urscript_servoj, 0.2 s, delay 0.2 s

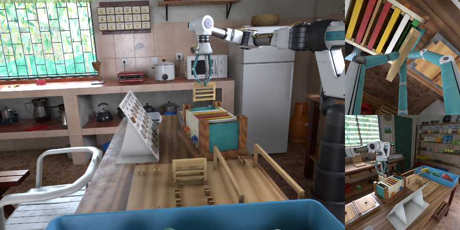R joints 92 95 -78 104 -87 103 -68, 357 -504 302, 0 0 -100, -21 -98 0, 17, tips 0 -13 201, 14 8 200, -13 9 200. Torso joints 419. Base. Camera 1018 671 496, -36 -90 -26, -92 38 -4
servoj([1.6072, 1.6536, -1.3615, 1.8205, -1.5236, 1.8041, -1.1838])
rq_move(230)
set_thumb([0.000, -0.013, 0.201])
set_index([0.014, 0.008, 0.200])
set_middle([-0.013, 0.009, 0.200])
set_torso([0.419])
set_base([0.000, 0.000, 0.0000])

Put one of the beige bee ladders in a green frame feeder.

servoj([1.5691, 1.6772, -1.3905, 1.8328, -1.5384, 1.7385, -1.1980])
rq_move(252)
set_thumb([0.000, 0.007, 0.195])
set_index([0.008, -0.006, 0.195])
set_middle([-0.005, -0.006, 0.195])
set_base([0.000, 0.000, -0.0003])
